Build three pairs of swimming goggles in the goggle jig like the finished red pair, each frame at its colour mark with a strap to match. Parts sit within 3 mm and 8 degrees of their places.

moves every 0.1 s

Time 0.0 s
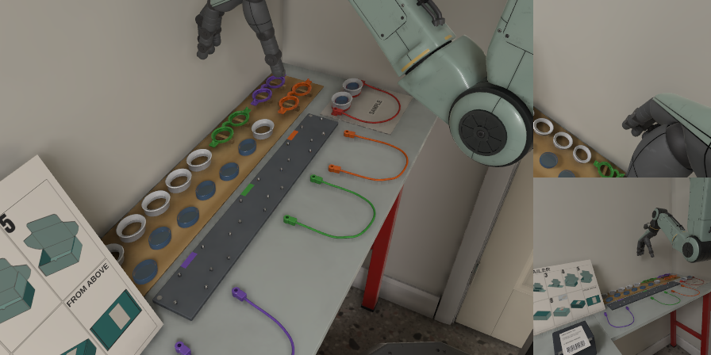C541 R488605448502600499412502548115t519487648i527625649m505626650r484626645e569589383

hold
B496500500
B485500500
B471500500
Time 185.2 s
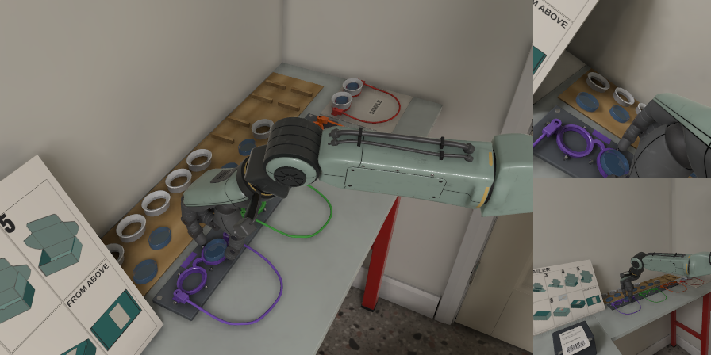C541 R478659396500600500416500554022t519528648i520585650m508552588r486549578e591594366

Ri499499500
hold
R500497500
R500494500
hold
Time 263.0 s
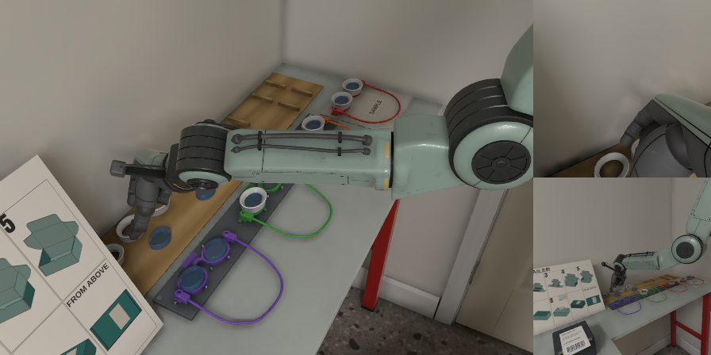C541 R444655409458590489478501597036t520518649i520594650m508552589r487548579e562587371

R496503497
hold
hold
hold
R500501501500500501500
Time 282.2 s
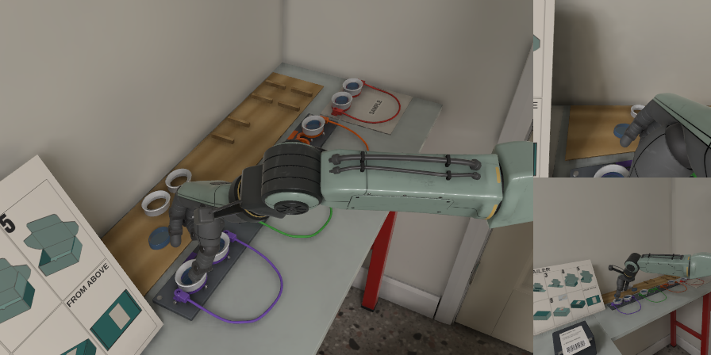C541 R468652386470594483448499586033t520520649i520592650m508553589r487548579e591594365

R486500516506489493500t500508499i501493499m500500497r500500498
R485501516506489493500t500502500i500498500m499500500r500500501
R486500516506489493500t500502500i500497500r500500501
R486500517506489493500t500505499i500494499m500500499r500500499
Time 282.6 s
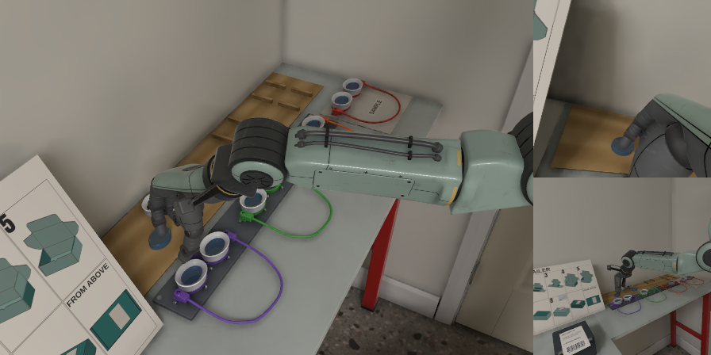C541 R462653393483598487434498575027t520524649i520588650m507552589r487548580e582593367

R486500517507490492500t500502500i500497500m500500501r500500501
R487500516507490492500t500502500i500498500m500500501r500500499
R487501515506489493500t500505500i500495500m500500499r500500498
R489504513505491494500t499500500i499500500m500500501r500500501
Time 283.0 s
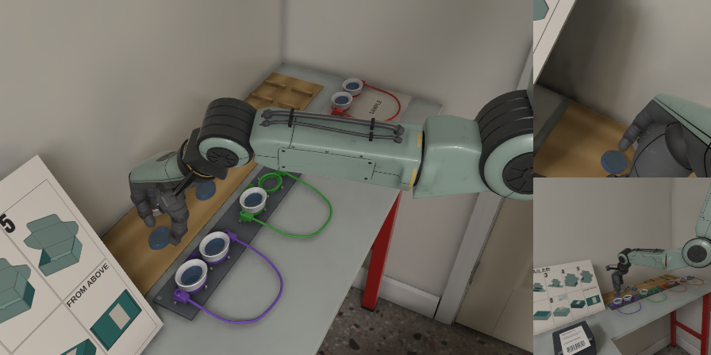C541 R456654401496600495423500563020t520529648i520583650m508552588r487549578e571590370

R491506511505493495500r500500501
R494505508504495497500t500497500
R496503505502497498500
hold
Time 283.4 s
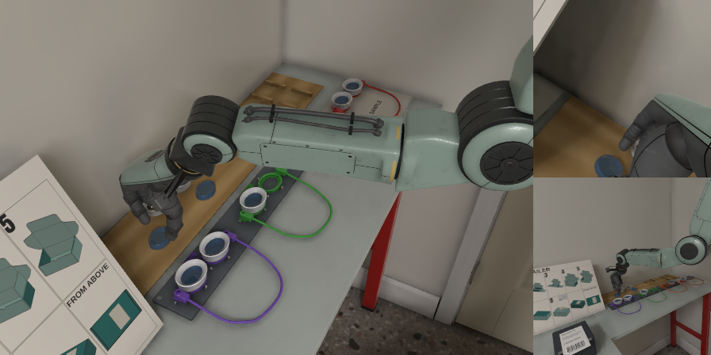C541 R454656404502600500419501558023t520527648i520585650m508552590r487548580e565588372

hold
hold
R500501500
R500503499
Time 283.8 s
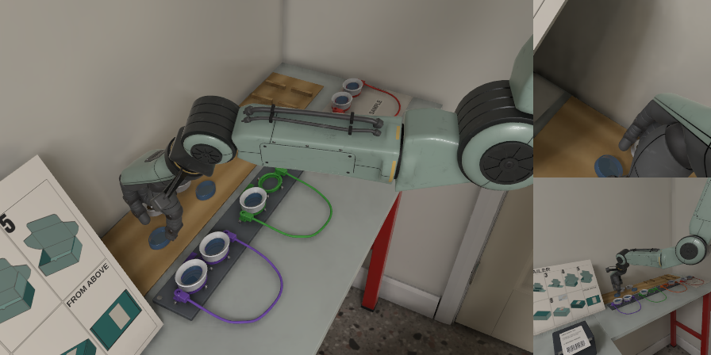C541 R454656404501600500419501558023t520527648i520585650m508552590r487548580e565588372

R500504499
R500505500
R500505501500501501500
R500505501
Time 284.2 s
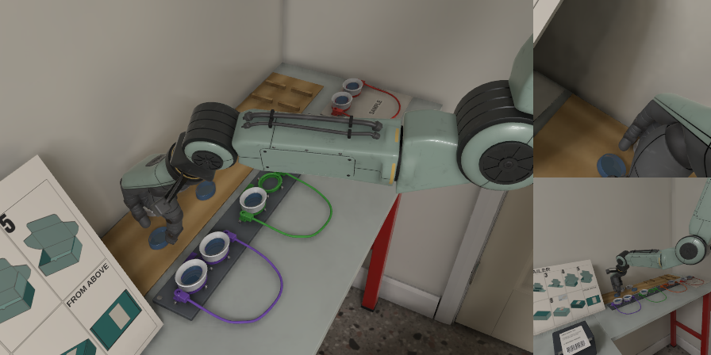C541 R454658404501600500419501559023t520527648i520585650m508552590r487548580e565588372

R500505500
R500505500
R500506500
R500505500
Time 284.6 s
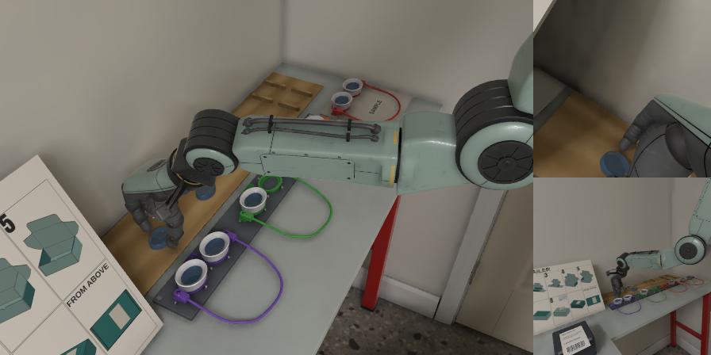C541 R454661404501600500419501559023t520527648i520585650m508552590r487548580e565588372

R500504500
R501504500
R501503500
R500500500
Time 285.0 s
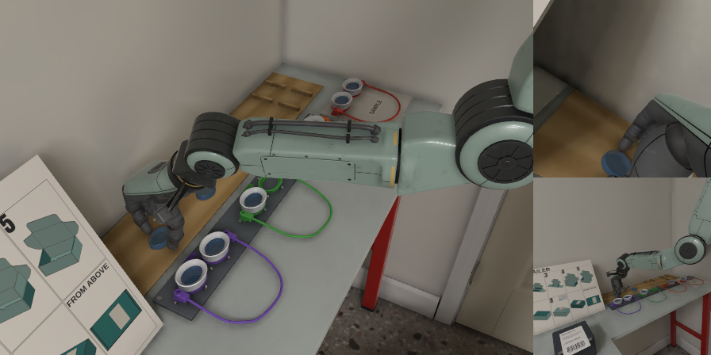C541 R454662404500600499419501559023t520527648i520586650m508552590r487548580e564588372

R500500500
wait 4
Rt499499501
hold
Rt500503500i501497500
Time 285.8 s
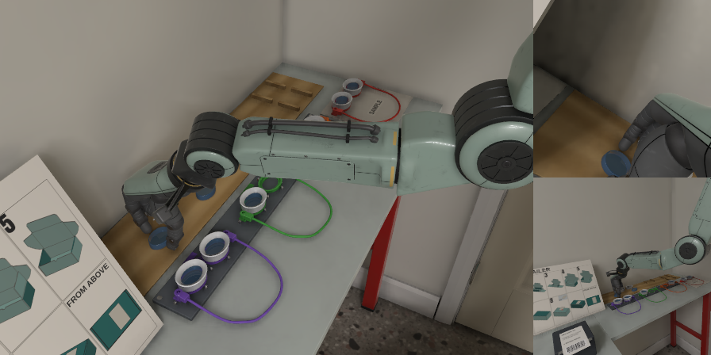C541 R454661404500600500419501559023t520527649i520586650m508552590r487548580e565588372

R501501500t500506500i501495500
hold
R500501500t500505500i500495500
Rt500505500i500496500
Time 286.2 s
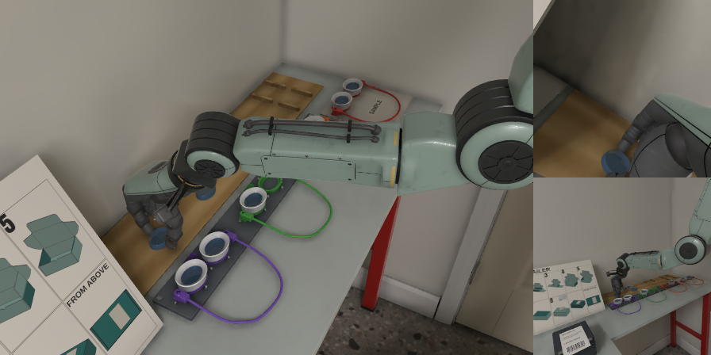C541 R454661404501600499419501559017t520531649i521581650m508552590r487548580e565588372

Rt500506500i500495500
Rt500504499i500498499
Rt501507498i501494498m500500497r500500497
Rm500499496r500500496
Rt501508498i501493499
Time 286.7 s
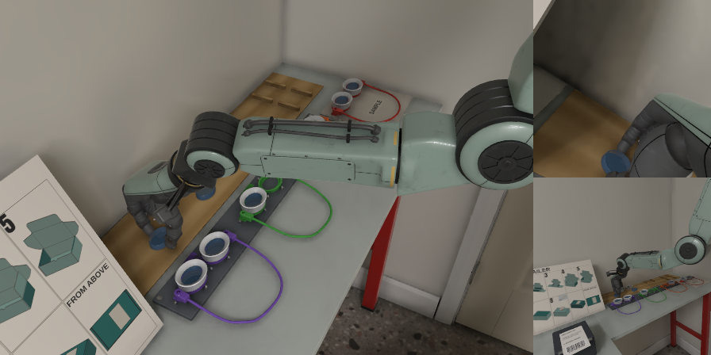C541 R454662404501600499419501559015t520531649i521579650m508552587r487549577e565588372

Ri500494499m500500496r500500497
Rt500504499i500497499m500500499r500500499
Rt500500501i500499500m500500501r500500501
Rt500499500i501500500m500500503r500500502
Rt500499500i500501500
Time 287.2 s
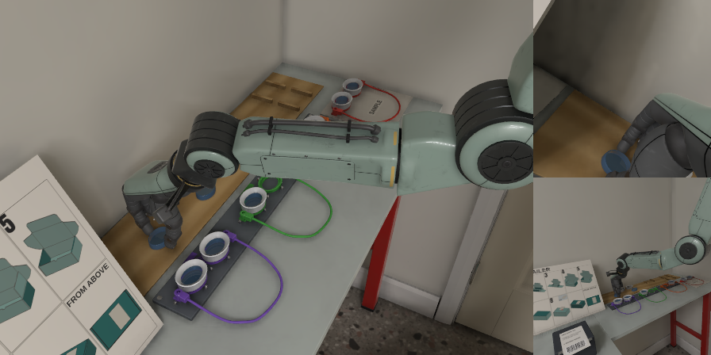C541 R454661404501600499419501559016t520531649i521580650m508552586r487548576e565588372

Rt500498500
Rt500498500
hold
Rt500498500
R500501500500500499500t500497500
R500501500499500498500i500500499
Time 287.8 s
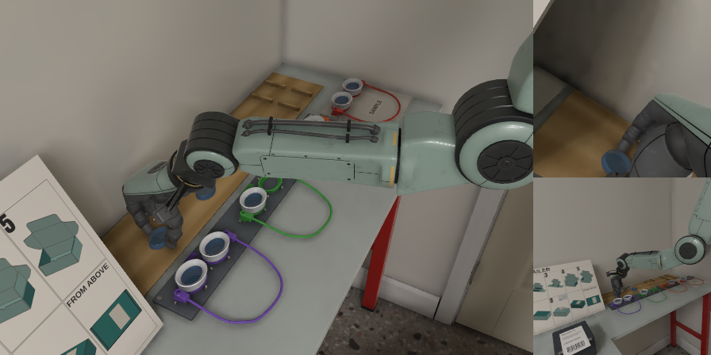C541 R454662404501600499419501559017t520531649i521581650m508552587r487549577e564588372

hold
Rt500500501
Rt500501500
Ri499501501m500501502r500500503
R499501500t500504499i499500500
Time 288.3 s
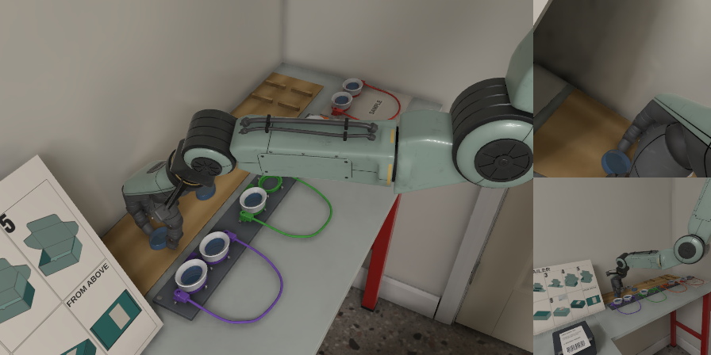C541 R454662404502600499419503559019t519529649i521582649m508552587r487549577e564588372

Rt501507499i500497500m500500498r500500499
Rt500499500i500502501m500500501r500500501
Rt499500500
Rt500504499i500498500m500500501r500500501
